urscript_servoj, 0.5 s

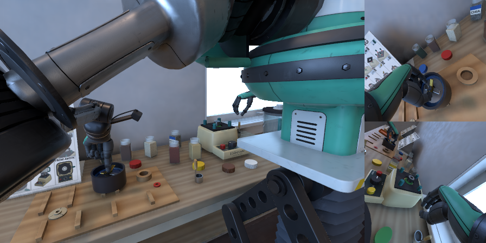R joints -61 139 14 77 -148 -45 -119, 539 -271 150, 12 24 -96, 42 87 26, 10, tips 15 35 124, 21 59 125, 4 60 125, -12 60 122, -27 62 109. L joints -37 54 21 123 38 -53 28, 365 402 77, -1 1 -100, -99 -12 0, 14, tips 15 -27 124, 15 -68 126, 6 -43 74, -10 -40 66, -21 -39 59. Torso joints 338. Base. Camera -214 372 343, 90 -36 -24, -38 -92 -3
servoj([-1.0699, 2.4313, 0.2473, 1.3484, -2.5825, -0.7900, -2.0829]) # right
rq_move(230) # right
set_thumb([0.015, 0.035, 0.124]) # right
set_index([0.021, 0.059, 0.125]) # right
set_middle([0.004, 0.060, 0.125]) # right
set_ring([-0.012, 0.060, 0.122]) # right
set_little([-0.027, 0.062, 0.109]) # right
servoj([-0.6501, 0.9419, 0.3749, 2.1464, 0.6560, -0.9289, 0.4876]) # left
rq_move(218) # left
set_thumb([0.015, -0.027, 0.124]) # left
set_index([0.015, -0.068, 0.126]) # left
set_middle([0.006, -0.043, 0.074]) # left
set_ring([-0.010, -0.040, 0.066]) # left
set_little([-0.021, -0.039, 0.059]) # left
set_torso([0.338])
set_base([0.000, 0.000, 0.0000])

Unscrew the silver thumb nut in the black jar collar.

servoj([-1.0684, 2.4316, 0.2464, 1.3490, -2.5829, -0.7899, -2.0818]) # right
rq_move(229) # right
set_middle([0.004, 0.059, 0.125]) # right
set_little([-0.027, 0.061, 0.109]) # right
servoj([-0.7831, 1.1209, 0.4771, 2.0189, 1.2058, -0.7227, -0.1565]) # left
set_thumb([0.015, -0.026, 0.124]) # left
set_index([0.015, -0.068, 0.125]) # left
set_ring([-0.010, -0.040, 0.065]) # left
set_base([0.000, 0.000, -0.0003])
